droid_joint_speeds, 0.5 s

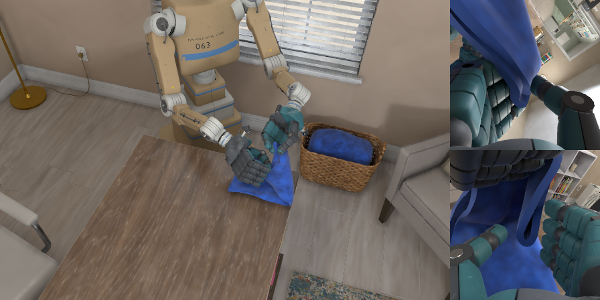R joints 43 13 76 39 -44 48, 840 -126 870, 85 43 -30, 52 -80 31, 54, tips 0 -41 181, 43 38 184, 14 38 184, -14 38 184, -43 38 184. L joints 64 4 56 -126 48 9, 852 -82 981, 64 -73 -24, 68 39 63, 1, tips 0 17 181, 43 -10 184, 14 -10 184, -14 -10 184, -43 -10 184. Torso joints 366. Camera 1728 -751 2145, -61 31 -73, 45 89 0

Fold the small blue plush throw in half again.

[0.06, -0.02, -0.14, 0.02, 0.06, -0.06, 0.66, 0.000, 0.000, 0.000, 0.000, 0.000, 0.000, 0.000, 0.000, 0.000, 0.000, 0.000, 0.000, 0.000, 0.000, 0.000, 0.00, 0.00, 0.00, 0.00, 0.00, 0.00, 1.00, 0.000, 0.000, 0.000, 0.000, 0.000, 0.000, 0.000, 0.000, 0.000, 0.000, 0.000, 0.000, 0.000, 0.000, 0.000, 0.000]
